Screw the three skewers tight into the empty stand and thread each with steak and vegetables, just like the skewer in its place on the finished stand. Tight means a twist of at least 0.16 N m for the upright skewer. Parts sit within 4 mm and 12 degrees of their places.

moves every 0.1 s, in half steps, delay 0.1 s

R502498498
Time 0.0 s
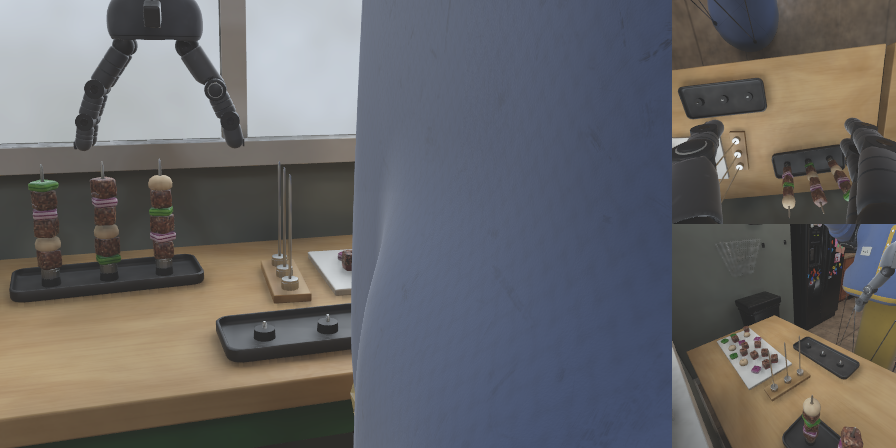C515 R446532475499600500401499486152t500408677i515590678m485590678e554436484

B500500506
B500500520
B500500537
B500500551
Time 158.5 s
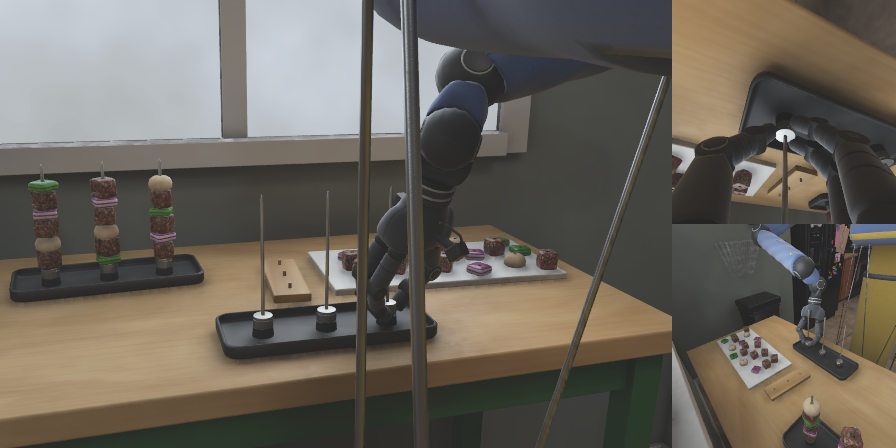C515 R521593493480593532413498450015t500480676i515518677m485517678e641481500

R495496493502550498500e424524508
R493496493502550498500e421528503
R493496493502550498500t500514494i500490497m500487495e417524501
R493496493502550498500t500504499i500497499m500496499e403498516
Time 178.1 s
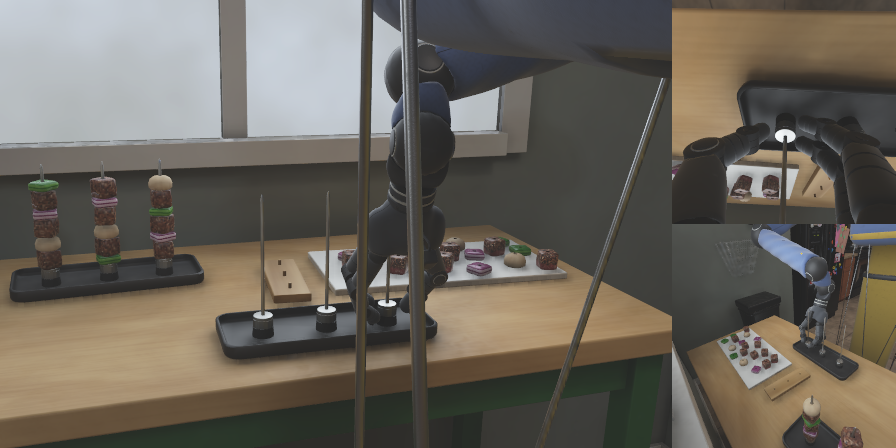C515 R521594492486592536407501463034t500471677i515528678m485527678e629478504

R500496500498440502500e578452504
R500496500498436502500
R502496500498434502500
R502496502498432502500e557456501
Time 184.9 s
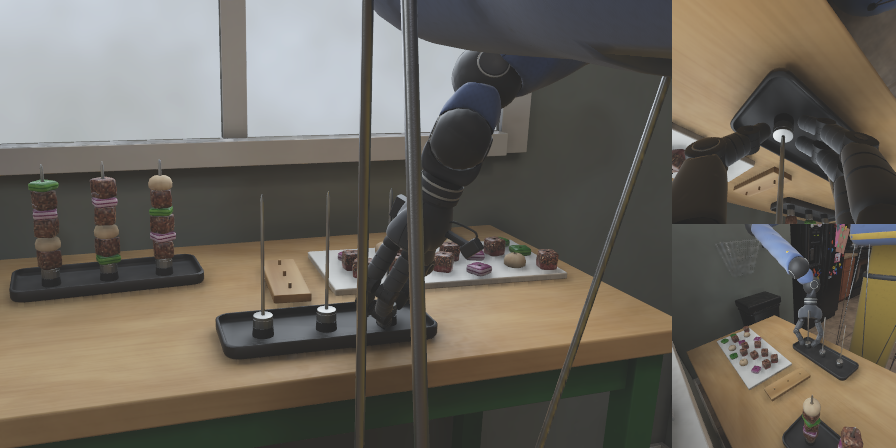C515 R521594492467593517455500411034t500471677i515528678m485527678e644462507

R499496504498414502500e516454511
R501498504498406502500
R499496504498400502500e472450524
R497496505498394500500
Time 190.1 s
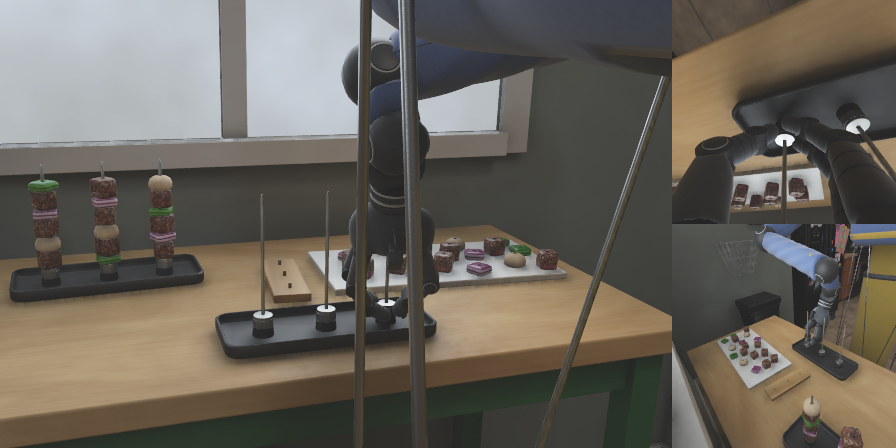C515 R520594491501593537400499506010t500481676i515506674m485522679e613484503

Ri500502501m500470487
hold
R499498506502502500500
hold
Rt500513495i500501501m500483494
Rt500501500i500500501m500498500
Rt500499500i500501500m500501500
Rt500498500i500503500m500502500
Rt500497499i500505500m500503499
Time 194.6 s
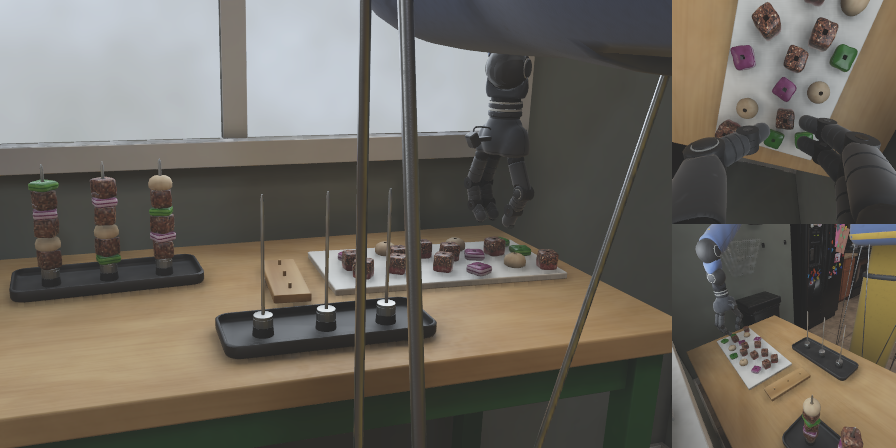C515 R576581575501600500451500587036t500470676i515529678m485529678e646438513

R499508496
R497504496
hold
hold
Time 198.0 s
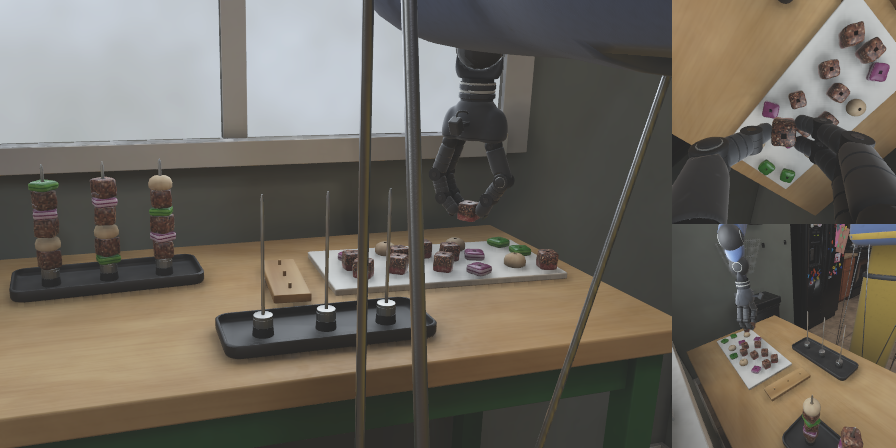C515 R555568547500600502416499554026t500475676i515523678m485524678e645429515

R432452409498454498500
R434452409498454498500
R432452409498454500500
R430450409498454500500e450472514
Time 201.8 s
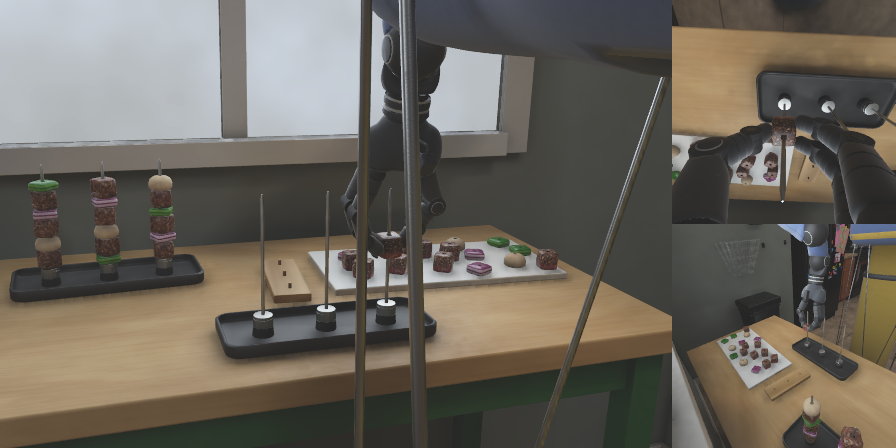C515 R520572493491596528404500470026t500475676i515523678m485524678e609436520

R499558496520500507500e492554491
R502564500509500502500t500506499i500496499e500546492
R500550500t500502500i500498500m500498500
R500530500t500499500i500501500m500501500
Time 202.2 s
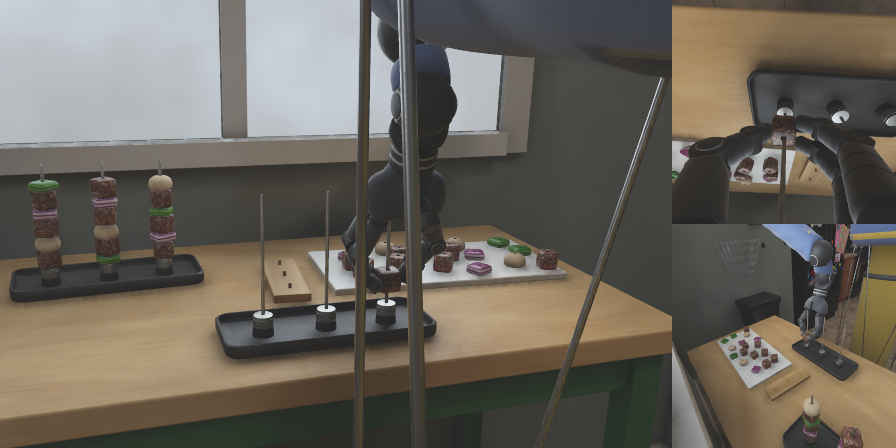C515 R521585494489593536404500470027t500474677i515523678m485524678e606446518

R500512500t500498500i500502500m500502500
Rt500497500i500503500m500503500
Rt500496500i500504500m500504500
Rt500496500i500505500m500504500
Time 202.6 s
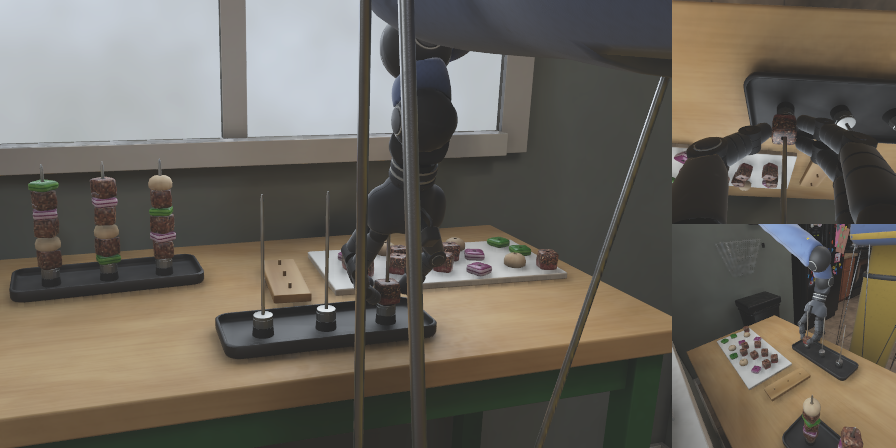C515 R521587494488593536404500470033t500471677i515526678m485528678e607447518

hold
R497496496t500498500
R499484494
R500466492
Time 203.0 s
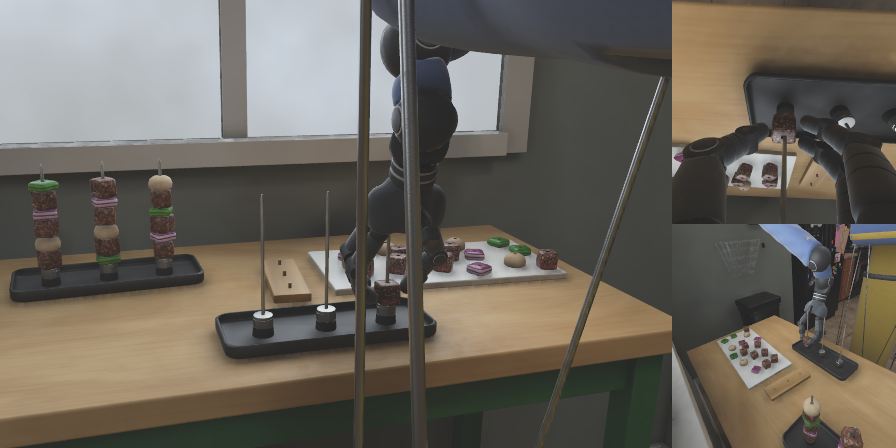C515 R521586494488593536405500470039t500468677i515530678m485530678e607447518

R499438496e506458509
R496418503496500499500
R489424527478500492500e546460506
R481442552459500485500e566500496
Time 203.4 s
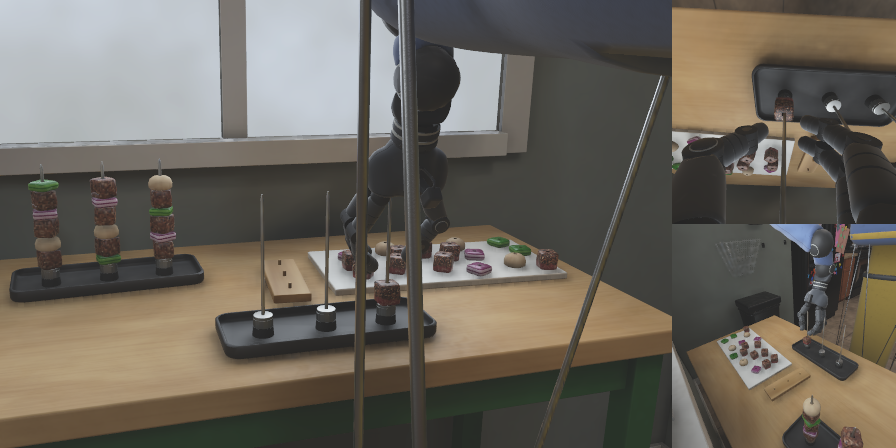C515 R520571495490595530405499470040t500468677i515530678m485530678e611438519

R498460576452502485500e560494497
R527480591459504487500e549478499
R553494596472504493500e554480496
R572506590487504498500e568488491
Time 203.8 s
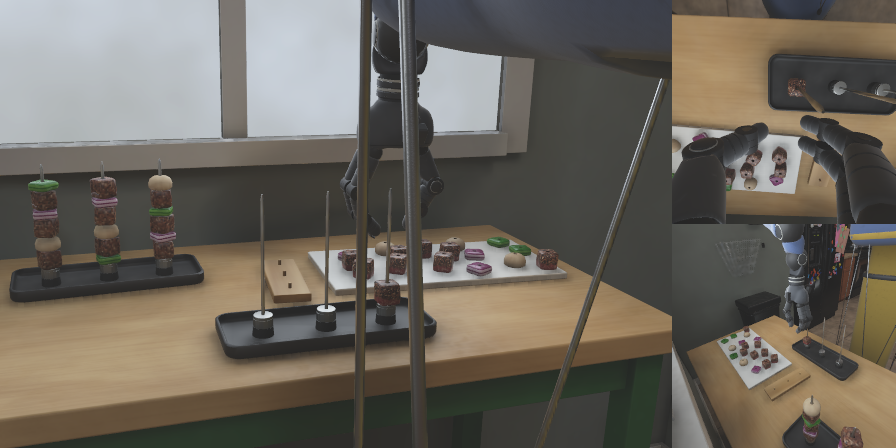C515 R525567513499600501404499472040t500468677i515530678m485530678e623435519

R583510582498506500500e581508485
R586512578502506500500e578518481
R586514578502506500500e564506484
R582514580
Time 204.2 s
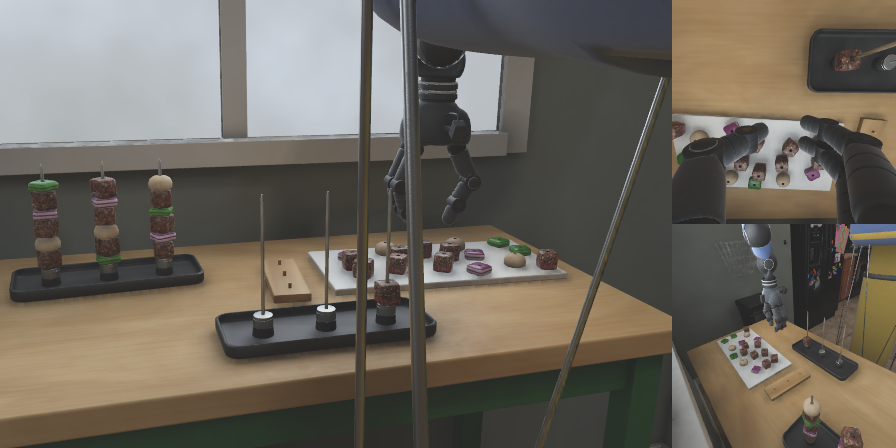C515 R544570531499600500403499476040t500468677i515530678m485530678e639435515

R585514582502504500500
R586512581502506500500
R585512582502506500500e540500486
R585512582502506500500e529498491
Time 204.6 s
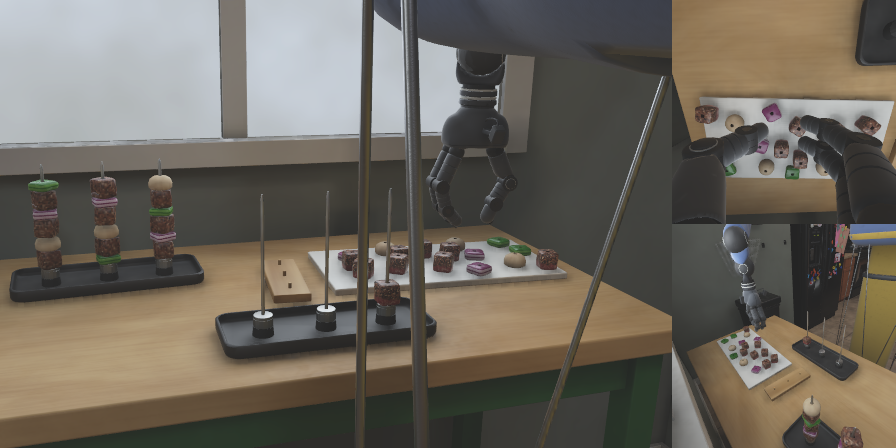C515 R562574550499600500402499479040t500468677i515530678m485530678e650435512

R585510582502506500500e525500491
R584510580502506500500e515504495
R578510577
R570514570502504500500
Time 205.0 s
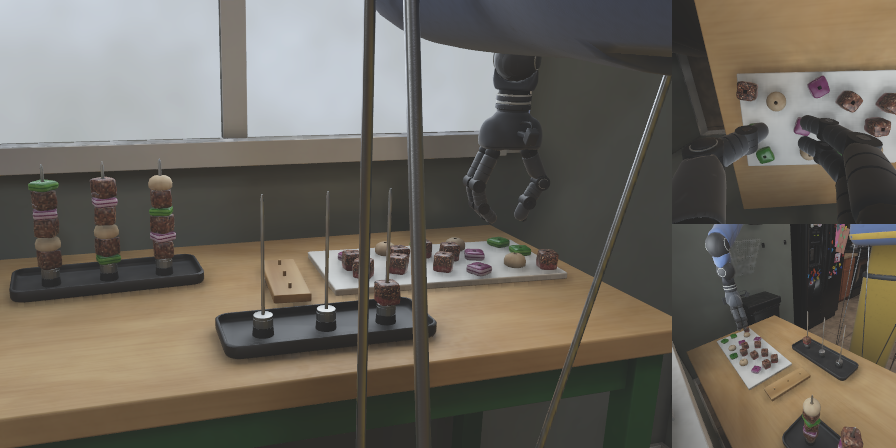C515 R581577569499600500401499483040t500468677i515530678m485530678e655434510

R550522550
R528528527502502500500
R510526508
R502520500
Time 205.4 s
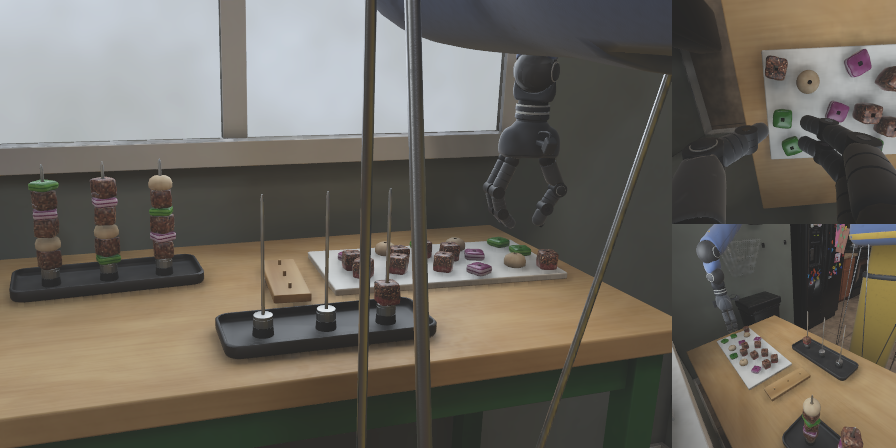C515 R589583576499600500401499485040t500468677i515530678m485530678e654438510

R497510496
R497504496
R500500498
R500498498
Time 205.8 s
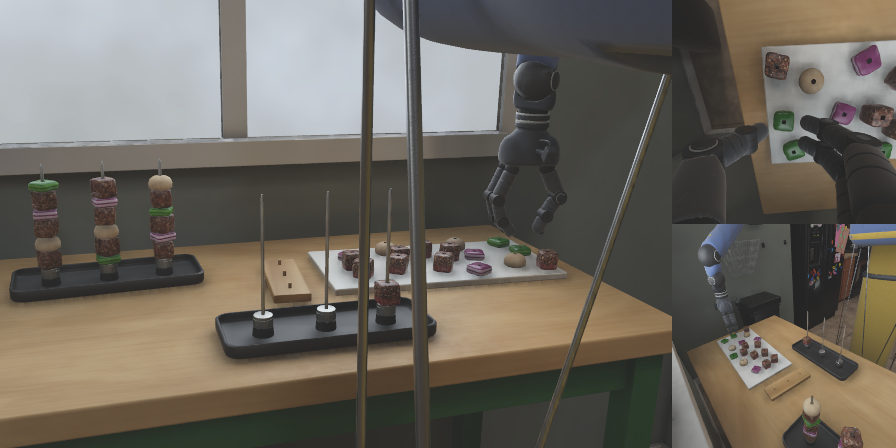C515 R589586576499600501401499485040t500468677i515530678m485530678e653439510

hold
hold
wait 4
R497506496500502500500
R495518497
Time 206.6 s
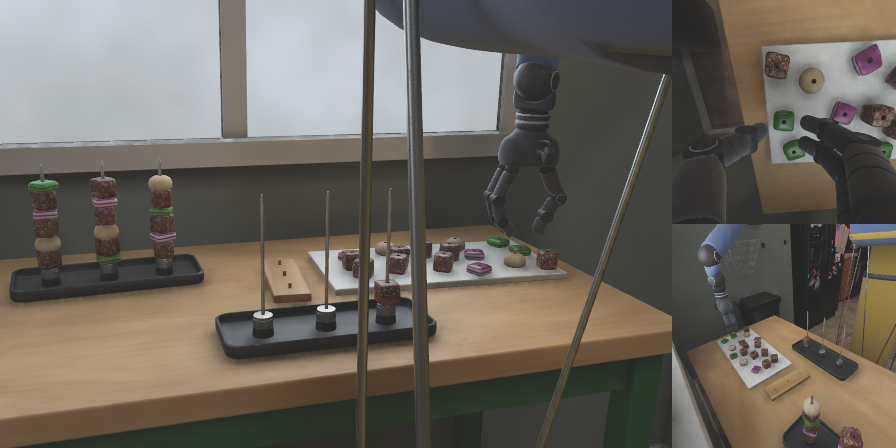C515 R589586576499600501401499485040t500468677i515530678m485530678e653440510

R495526497
R497530496
R499526496e480518504
R502516498
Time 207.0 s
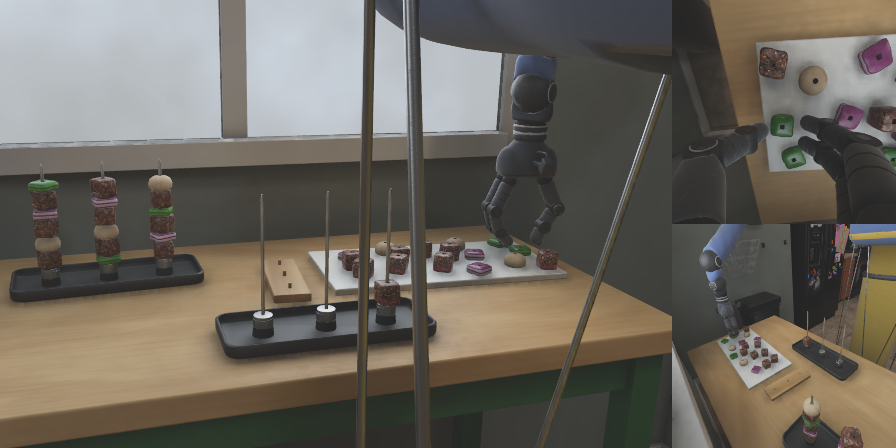C515 R588592576499600500401499486040t500468677i515530678m485530678e650444510

R502508498
R499504496t500505500i500496500m500496500
R499502496i500495500m500495500
Rt500505500i500495500m500495500
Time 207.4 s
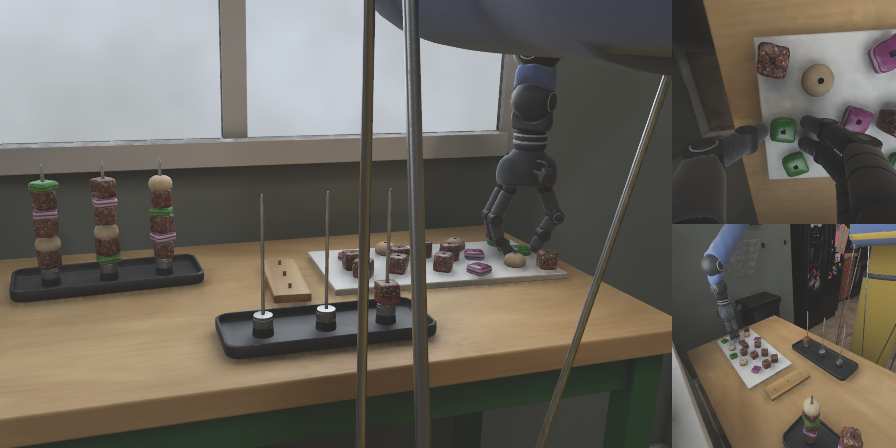C515 R588595576499600500401499486036t500470677i515529678m485529678e650445510

Rt500501500i500495500m500495500
Ri500495500m500495500
Ri500495500m500499500
Rt500504499i500499500m500499500
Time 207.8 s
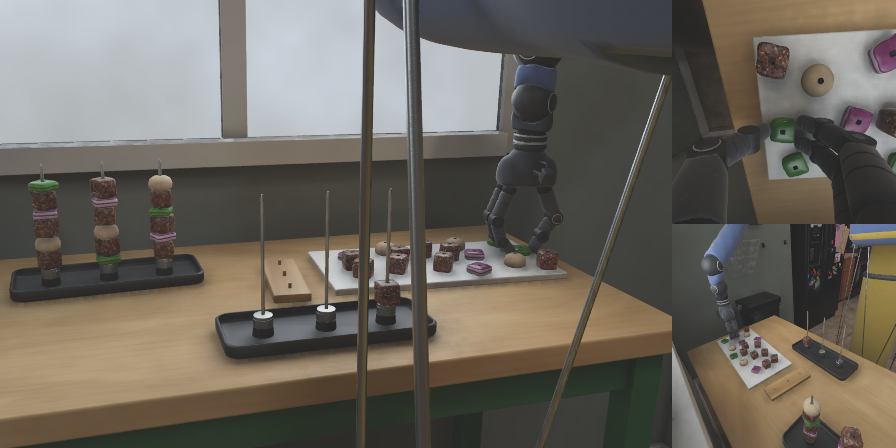C515 R588595576499600500401499486031t500470677i515524678m485524678e650445510

Rt500507498i500498499m500498499
Rt500510497i500496498m500495498
R499496496t500510497i500495498
R497492496
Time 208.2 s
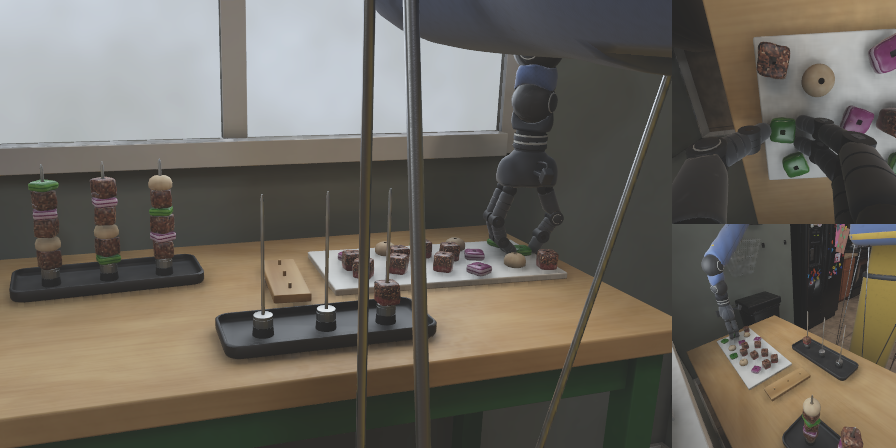C515 R588595576499600500401499486029t500472677i515524678m485524678e650445510

R497484496m500495499
R497470496
R497458493
R479444477
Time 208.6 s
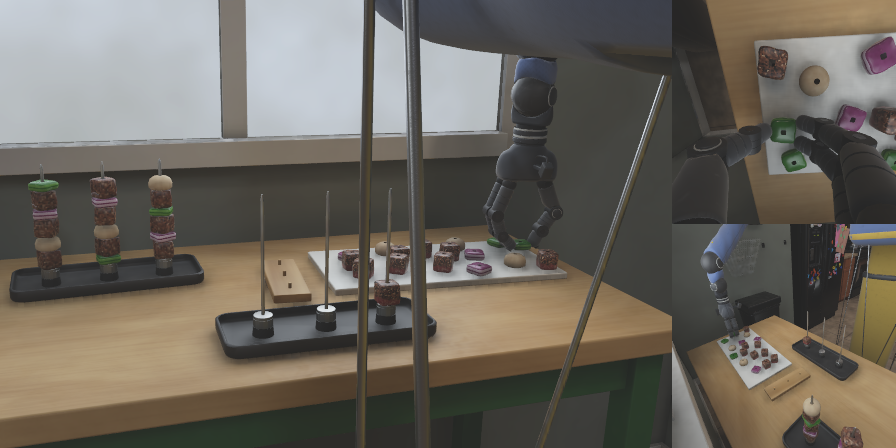C515 R588590576499600501401499486029t500473676i515525678m485525678e652442510

R458436459500498498500
R436440441500496498500e493472507
R422446429e487476508
R418450422498496500500e481484510
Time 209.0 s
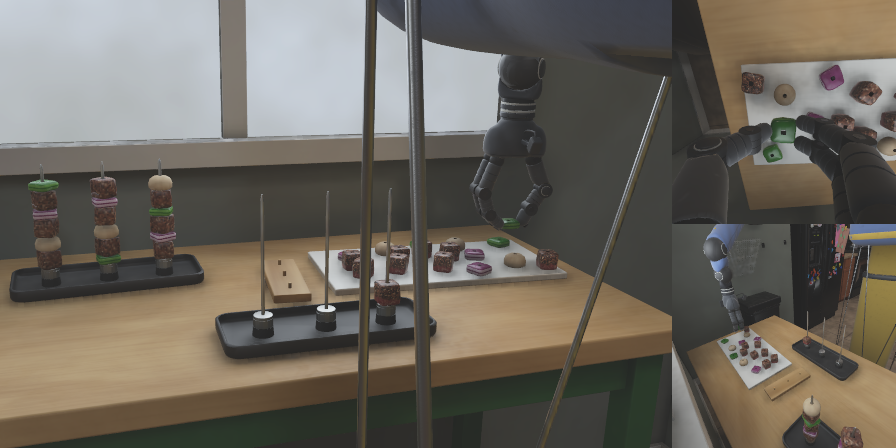C515 R575577564499600502401500484029t500473676i515525678m485525678e653435511

R418450422498496500500
R418450422498496500500
R416448420498496500500
R416448422498496498500e458484516
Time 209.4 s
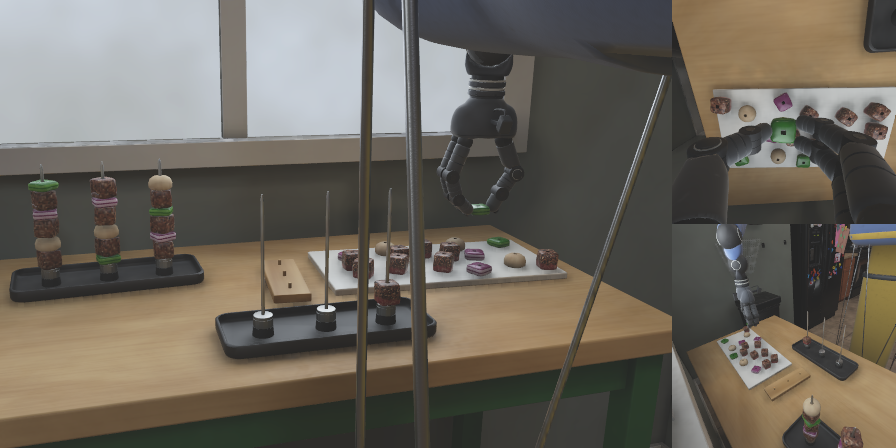C515 R558567547499600501402499481029t500473676i515525678m485525678e649432513

R418448422498496498500
R418448422498496500500
R419448424498494500500
R421450423e442486515
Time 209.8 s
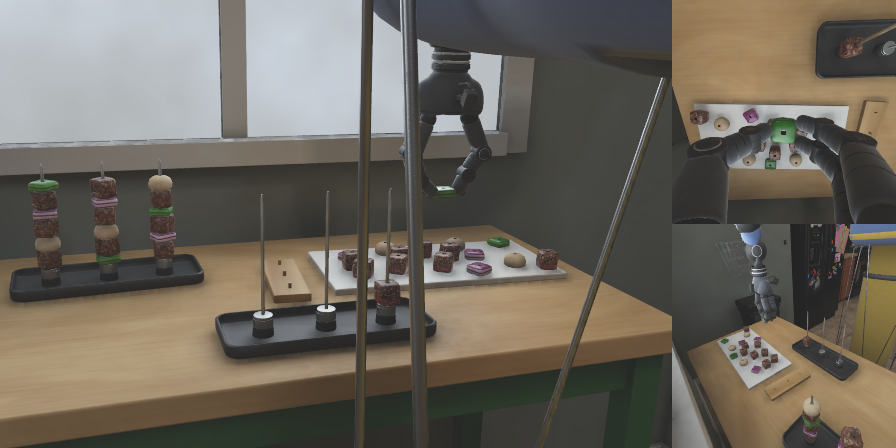C515 R540556531499600501403499477029t500473676i515525678m485525678e639429516

R421452423498496500500e438482516
R416460420500496500500e420464517
R411468417500496498500e406464518
R408470420498494500500e409476513
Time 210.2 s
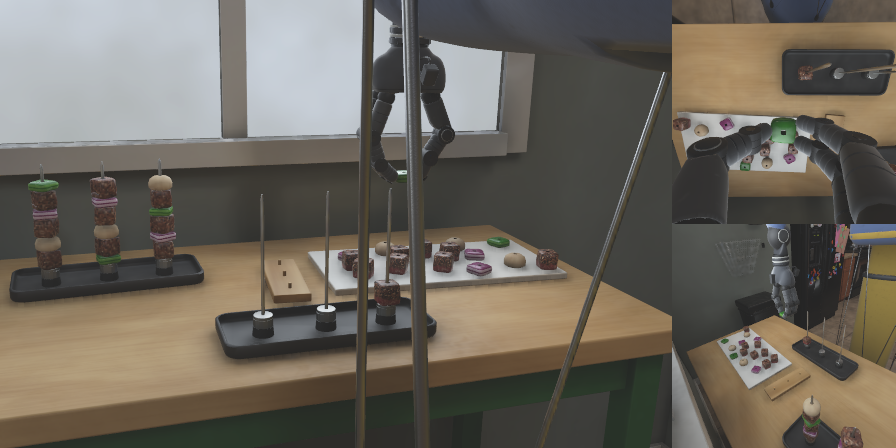C515 R521547514499600501403500475029t500473676i515525678m485525678e621422520

R410480421498494500500e412490508
R417484426e403472504
R429488434500498500500e409470503
R446494449500496500500i500494499m500493498
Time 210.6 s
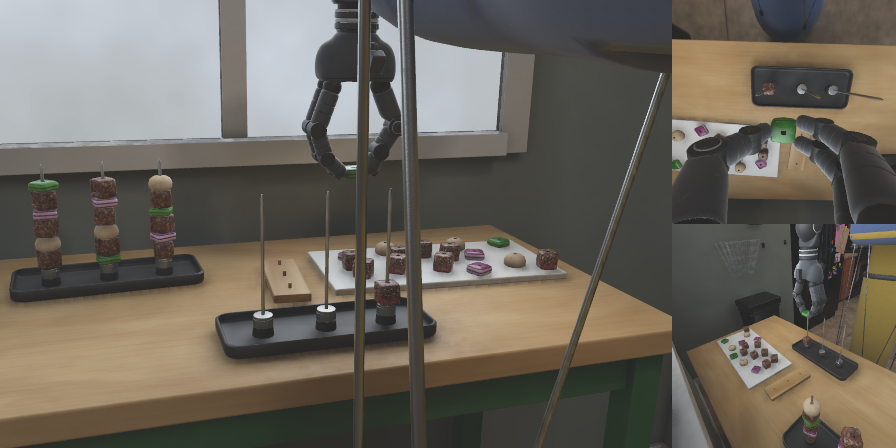C515 R504544498499600501404500472029t500473676i515525678m485525678e600416521

R462498462
R478496478
R487498484498500500500
R490496490
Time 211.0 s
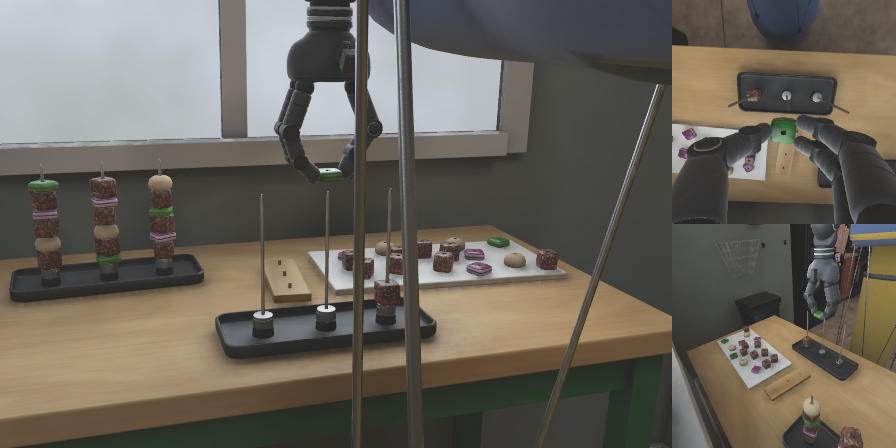C515 R498544493499600500404499471029t500473676i515525678m485525678e593417521

R493496493
hold
hold
hold
R499496496
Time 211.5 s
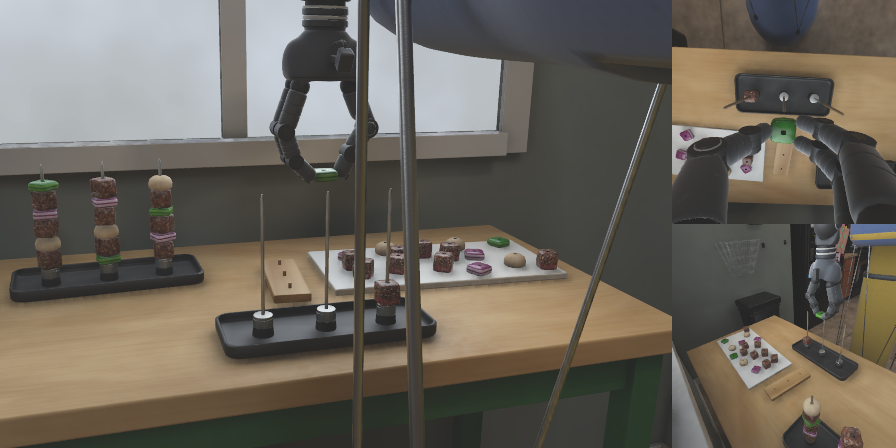C515 R497544492499600500404499470029t500473676i515525678m485525678e592417521

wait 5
R499500496
hold
hold
R500498498
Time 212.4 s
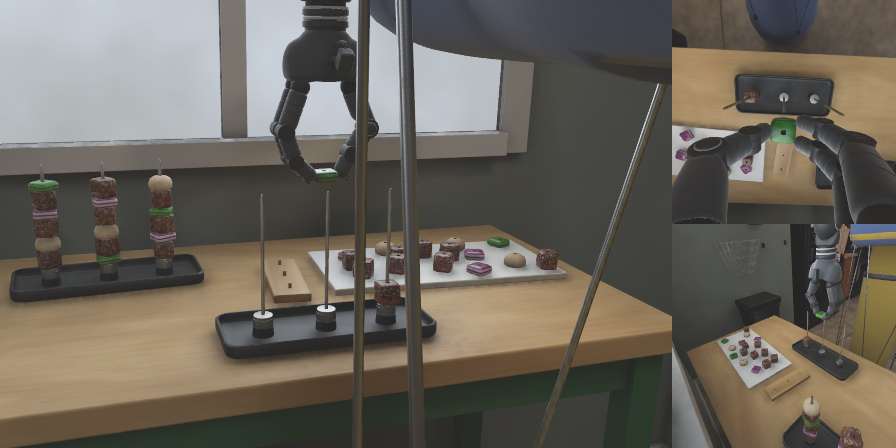C515 R497544492499600500404499470029t500473676i515525678m485525678e592417521

hold
R499498496
R502498489
R507500480
R508502476
R506504477
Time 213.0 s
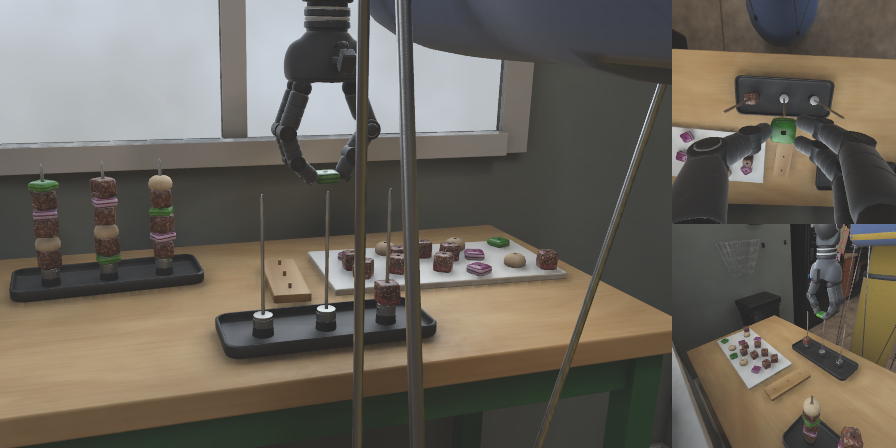C515 R498545490499600500404499470029t500473676i515525678m485525678e593418521

R503504483
R502506489
R501510494
R499514496e500504500
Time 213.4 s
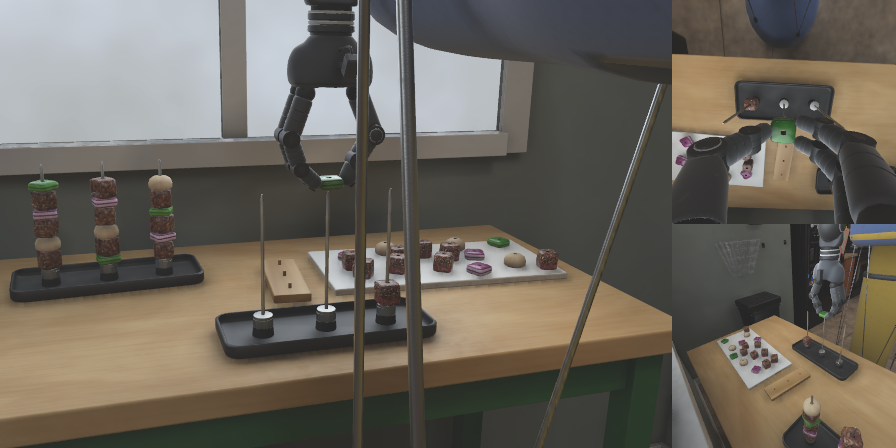C515 R499546487499600500404499470029t500473676i515525678m485525678e593420521

R497522496e496514499
R497532496e498526498
R499556496e498538498
R499570496504500501500
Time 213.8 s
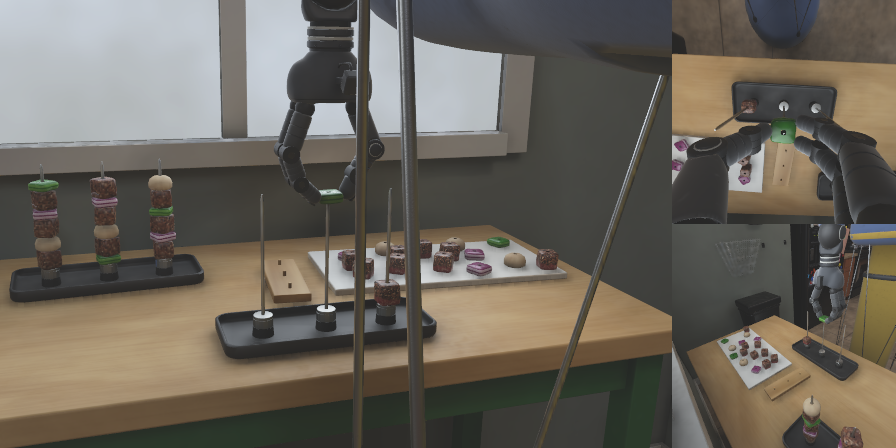C515 R499553487499600500404499470029t500473676i515525678m485525678e591424520

R499566494515500505500
R499552494528500509500
R500544492537500511500
R500542490537500511500
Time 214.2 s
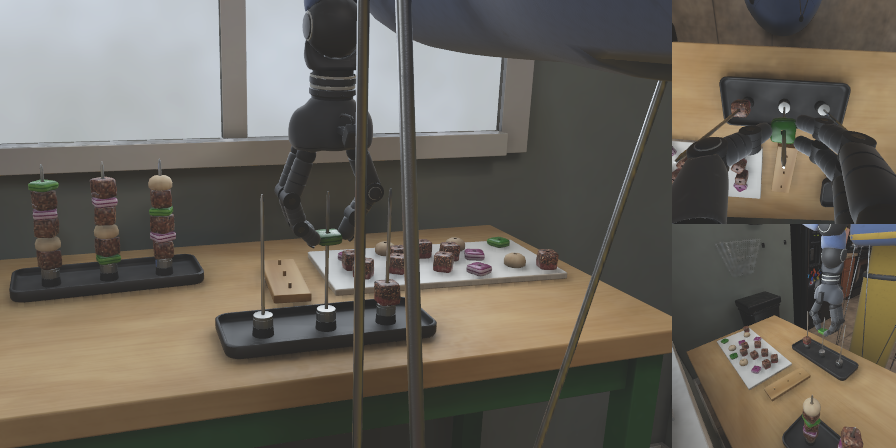C515 R499567487495599514404500470029t500473676i515525678m485525678e587433519

R500546492532500510500e470540489
R501554494528498509500e471542489
R501564494517498505500t500507499i500494498
R501568496507500503500t500505499i500495498m500495498
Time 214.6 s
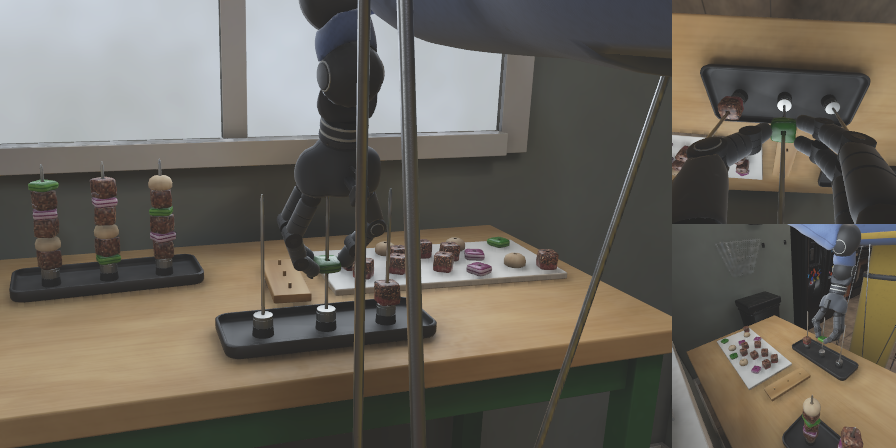C515 R499578486489593535405500470029t500473676i515525678m485525678e580443517

R502552498t500502500i500498500m500498500
R500530498t500500499i500501500m500501500
R500512498t500498499i500503500m500503500
Rt500497500i500504500m500504500
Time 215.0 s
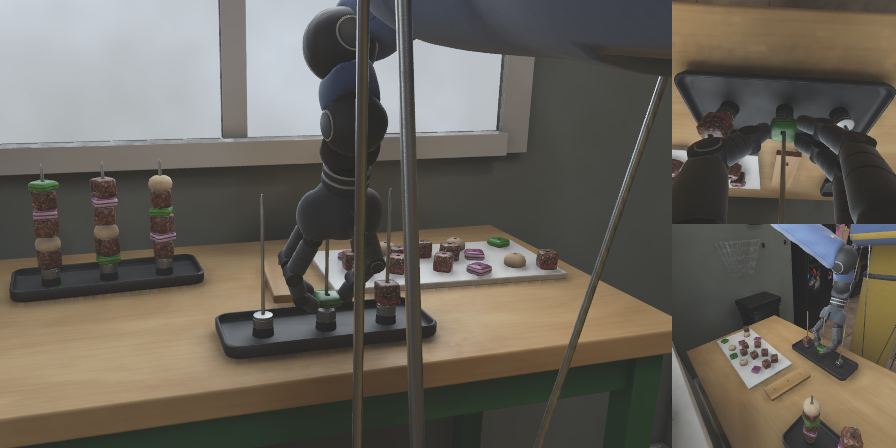C515 R499588487488593536405499470031t500472677i515525678m485526678e581449515

R499498496t500496500i500504500m500504500
Rt500496500i500505500m500505500
hold
R499494496
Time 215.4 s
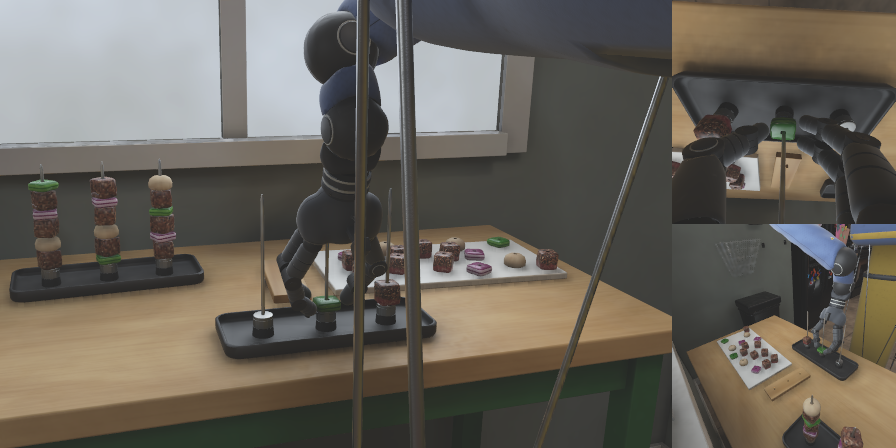C515 R499589486488593536405499470040t500467676i515530678m485530678e581449515

R504482487e498488502
R507464474e494480503
R511440461e493470505
R508420468500500498500t500501500m500499500e494454509
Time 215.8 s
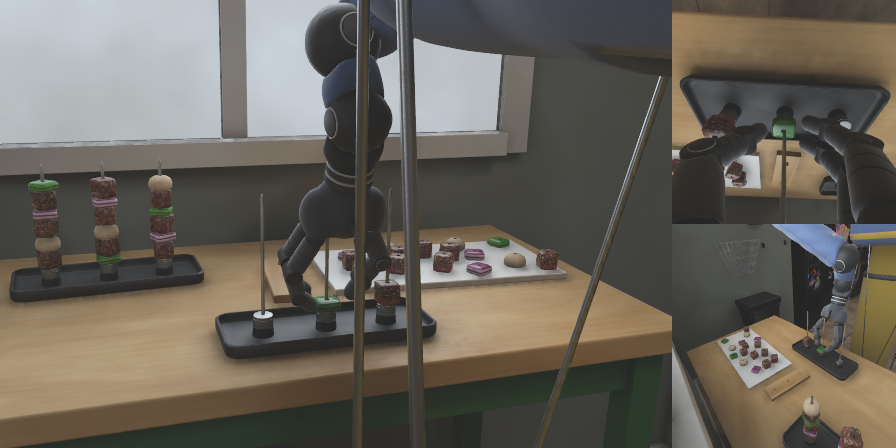C515 R500583483488593536405499470043t500467676i515532678m485532678e580445516

R497406507495502497500e511432514
R486400543491502496500i500499500e532418518
R483400560489502496500e541418515
R484398566491502496500m500499500e545422514
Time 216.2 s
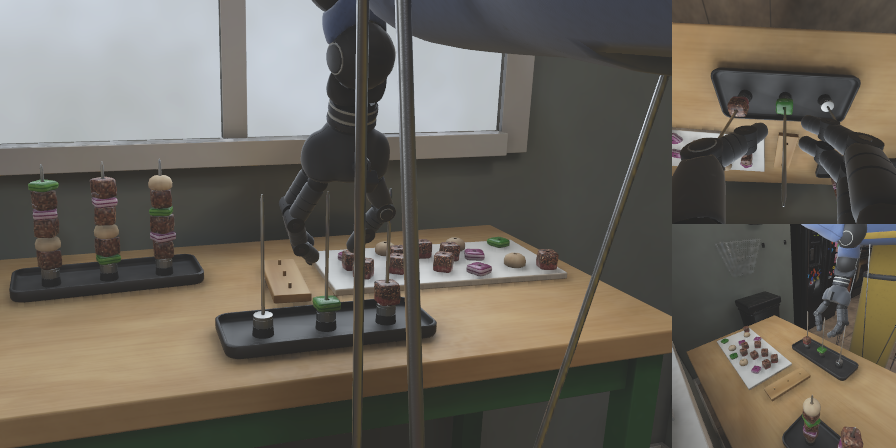C515 R500563486489594532405499470041t500467676i515532678m485531678e585429519

R482396568491502496500t500504499i500497499m500497499e543422510
R481398571489502496500t500500501i500499500m500499500e542426506
R483402574489502496500t500503500i500498500m500497500e542432504
R489418581489502496500t500499500i500501500m500500501e543448502
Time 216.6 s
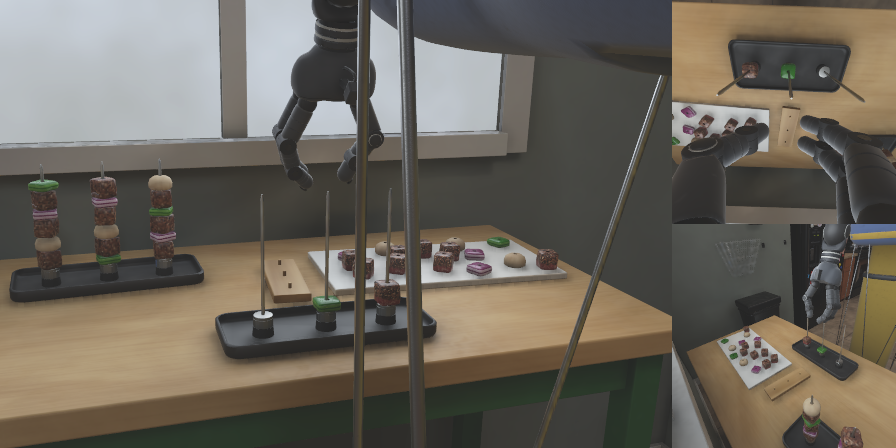C515 R496542502492597525404499472038t500469676i515530678m485530678e593412521

R498456596487502496500t500501500i500499500e541476502
R509504600485502495500e533508502
R515548591487502496500e523536502
R522582575489502498500m500499499e515554503
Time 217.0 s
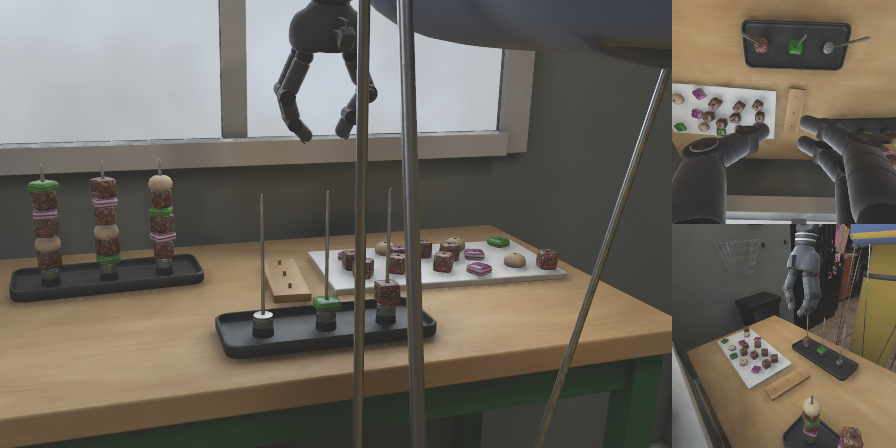C515 R497536523496599514404500473037t500470677i515529678m485530679e600412521

R527592568491500498500
R528594564491500498500
R528596560492502500500
R527596556494502499500e491560496
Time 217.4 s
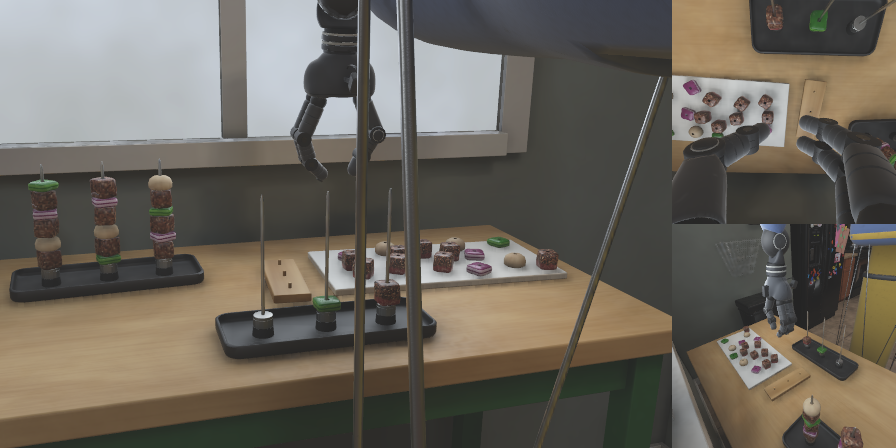C515 R503557538498600506404500474036t500470677i515529678m485528678e601425521

R526592550494502499500
R520582539496500499500
R512564522
R506544509502500500500
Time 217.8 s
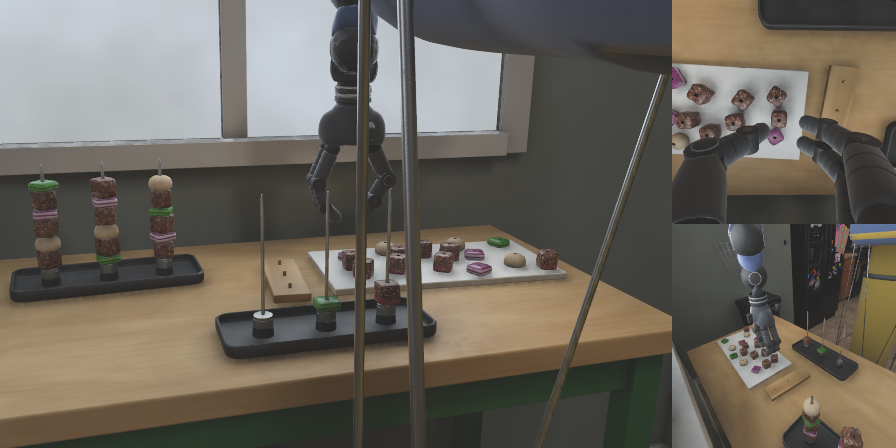C515 R508577549499600500403499474036t500470677i515529678m485528678e597435520

R502526500
R502516498
R500508498
R500504498500500500500
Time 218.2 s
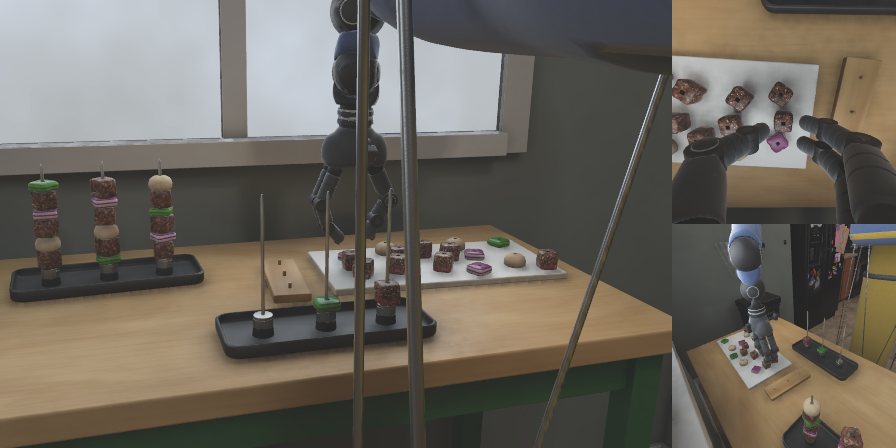C515 R509583550499600501403499475036t500470677i515529678m485528678e597439519

hold
R497498496
R497498496
hold
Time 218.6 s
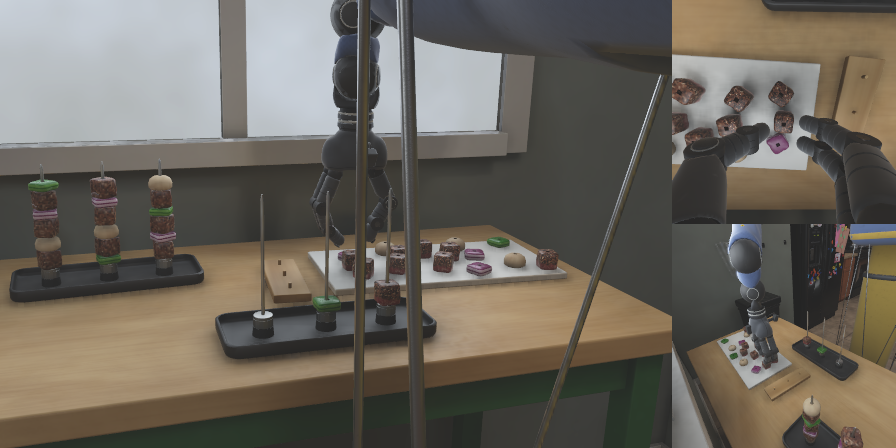C515 R509584550499600500403499475036t500470677i515529678m485528678e596439519

R499500496
R497510496500504500500
R498522498e483516497
R498530498500502500500
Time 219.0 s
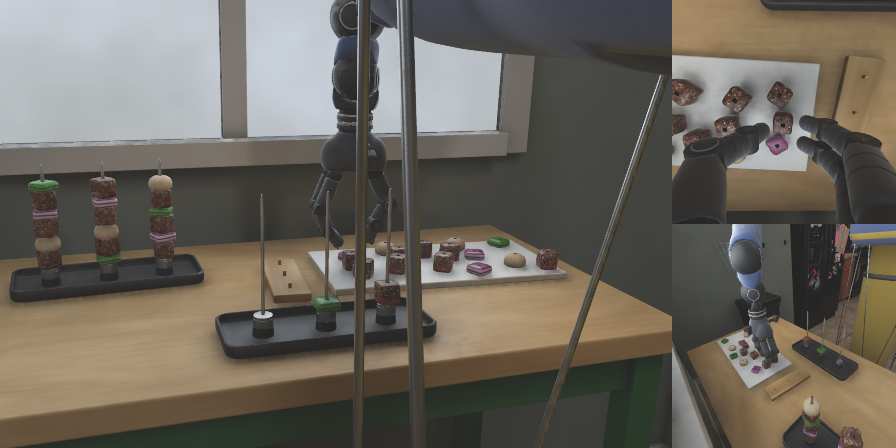C515 R508586549499600500403499476036t500470677i515529678m485528678e595441519

R498528500
R500522498
R500514498
R502506498
